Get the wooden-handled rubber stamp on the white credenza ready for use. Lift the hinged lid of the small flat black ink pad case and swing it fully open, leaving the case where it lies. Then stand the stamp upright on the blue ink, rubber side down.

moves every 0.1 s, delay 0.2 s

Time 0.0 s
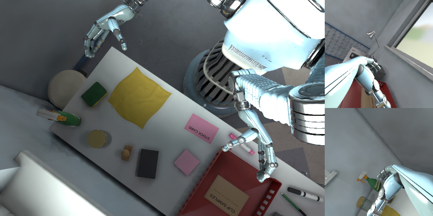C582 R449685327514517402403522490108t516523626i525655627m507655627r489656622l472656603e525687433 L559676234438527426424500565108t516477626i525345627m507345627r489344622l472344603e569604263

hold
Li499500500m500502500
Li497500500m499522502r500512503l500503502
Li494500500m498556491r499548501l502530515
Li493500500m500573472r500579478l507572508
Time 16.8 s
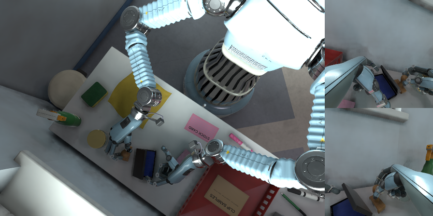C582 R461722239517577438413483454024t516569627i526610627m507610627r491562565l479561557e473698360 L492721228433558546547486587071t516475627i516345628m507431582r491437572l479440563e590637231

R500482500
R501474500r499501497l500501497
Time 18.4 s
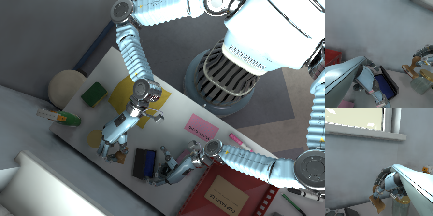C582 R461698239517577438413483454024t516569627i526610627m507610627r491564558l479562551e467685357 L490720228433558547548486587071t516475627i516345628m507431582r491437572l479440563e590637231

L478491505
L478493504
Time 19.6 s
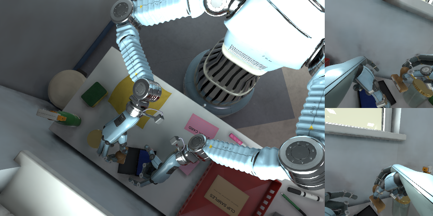C582 R461698239517577438413483454024t516569627i526610627m507610627r491564558l479562551e467685357 L479711228429558541543489590071t516475627i516345628m507431582r491437572l479440563e578631238

L547487490496493502500
Rt502507499r499501499 L547489490497494502500
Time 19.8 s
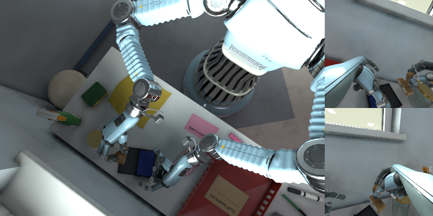C582 R461698239517577438413483454024t516569627i526610627m507610627r491564558l479562551e467685357 L489706226427558535538492592071t516475627i516345628m507431582r491437572l479440563e585626237

L543492491497494502500
L537494492498495501500
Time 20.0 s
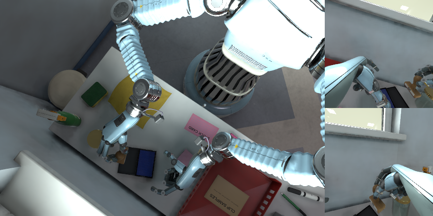C582 R461698239517577438413483454024t516569627i526610627m507610627r491564558l479562551e467685357 L499703223424558529533496594071t516475627i516345628m507431582r491437572l479440563e592623234

L528495494498496501500
L519497496
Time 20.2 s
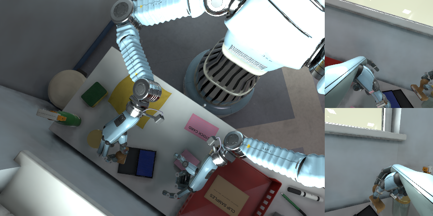C582 R461698239517577438413483454024t517569627i526610627m507610627r490564558l478562551e467685357 L508702221422558525529498596071t516475627i516345628m507431582r491437572l479440563e599622233

L510499498499499500500
L503499499500499500500
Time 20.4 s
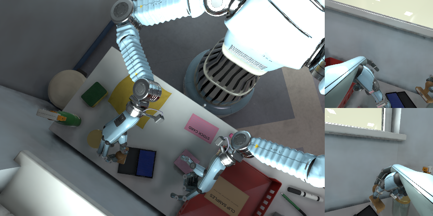C582 R461698239517577438413483454024t517569627i526610627m507610627r490564558l478562551e467685357 L513701220421557522526500596071t516475627i516345628m507431582r491437572l479440563e604621232

hold
hold
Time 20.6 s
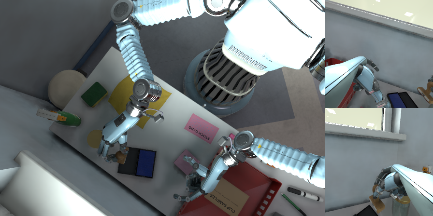C582 R461698239517577438413483454024t517569627i526610627m507610627r490564558l478562551e467685357 L515701219421558521526500597071t516475627i516345628m507431582r491437572l479440563e606621232

R509503496500499501500
R518507491500497501500
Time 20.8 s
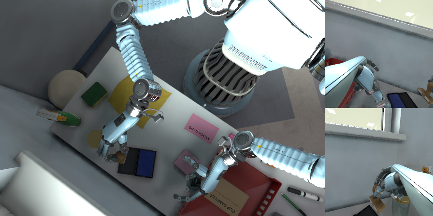C582 R461698239517577438413483454024t517569627i526610627m507610627r490564558l478562551e467685357 L515701219421557521525500597071t516475627i516345628m507431582r491437572l479440563e606621232

R526512487500495500500
R531516484500494500500
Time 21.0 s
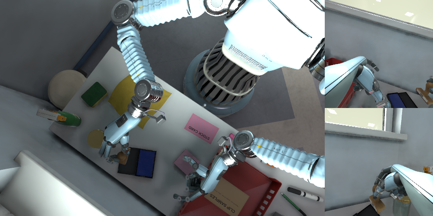C582 R464699238518577439414482453024t517569627i526610627m507610627r490564558l478562551e467686356 L515701219421557521525500597071t516475627i516345628m507431582r491437572l479440563e606621232

R531522484500494500500e508517486
R527526486500494500500e508516490
